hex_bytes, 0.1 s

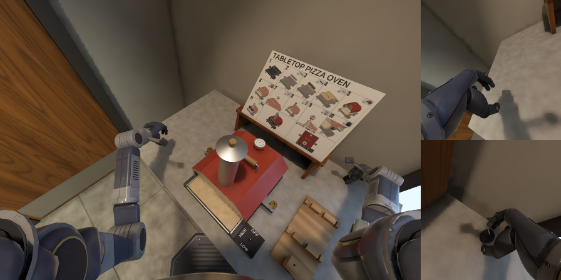R 681 739 316, 0 100 0, 73 0 68, 49, tips 15 15 125, 24 78 126, 6 79 125, -10 40 66, -21 39 60. L -232 618 471, 4 98 21, -17 21 -96, 39, tips 15 -20 124, 24 -74 125, 6 -74 125, -10 -41 66, -21 -39 59. Base. Head 0 53. Camera 761, 0 80 59, 100 0 0

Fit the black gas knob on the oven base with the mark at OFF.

8008008008008008009688008268008007E08008007E1800800800800800800800800800800800800800978800800800800800800800800800800800800800800800800800800800800
